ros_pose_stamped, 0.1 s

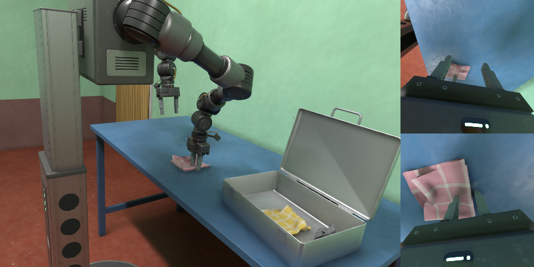R 418 -14 20, 0 9 -100, 2 -100 -9, 34. L 435 285 192, 1 -21 -98, 100 4 0, 70. Base. Camera -268 -1038 541, 54 79 -29, 84 -54 8
right_pose: {position: {x: 0.4176, y: -0.0145, z: 0.0201}, orientation: {x: -0.999, y: -0.009, z: 0.001, w: 0.043}}
right_gripper: {position: 0.0343}
left_pose: {position: {x: 0.4348, y: 0.2853, z: 0.1917}, orientation: {x: 0.690, y: 0.716, z: -0.071, w: 0.076}}
left_gripper: {position: 0.0700}
base: {forward: 0.0000, left: 0.0000, turn_left: 0.000}

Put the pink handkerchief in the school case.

right_pose: {position: {x: 0.4178, y: -0.0144, z: 0.0180}, orientation: {x: -0.999, y: -0.009, z: 0.002, w: 0.043}}
left_pose: {position: {x: 0.4348, y: 0.2852, z: 0.1917}, orientation: {x: 0.690, y: 0.716, z: -0.071, w: 0.076}}
